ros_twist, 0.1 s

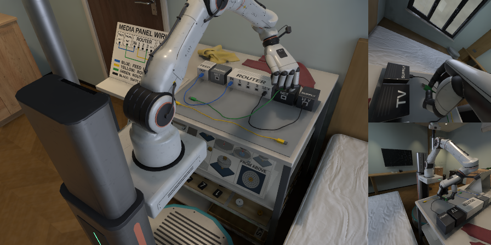R 639 -200 111, -3 -5 -100, -53 -85 6, 0, tips 24 50 154, 26 80 157, 9 64 89, -14 61 80, -31 60 72. Base. Camera -373 -469 797, 59 48 -65, 58 -81 -8

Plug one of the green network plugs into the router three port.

twist: {linear: {x: 0.001, y: 0.178, z: -0.034}, angular: {x: -0.01, y: 0.02, z: 0.57}}
gripper: {position: 0.000}
thumb: {thumb_x: 0.000, thumb_y: 0.000, thumb_z: 0.000}
index: {index_x: 0.000, index_y: 0.000, index_z: 0.000}
middle: {middle_x: 0.000, middle_y: 0.000, middle_z: 0.000}
ring: {ring_x: 0.000, ring_y: 0.000, ring_z: 0.000}
little: {little_x: 0.000, little_y: 0.000, little_z: 0.000}
cmd_vel: {linear: {x: 0.000, y: 0.000}, angular: {z: 0.00}}
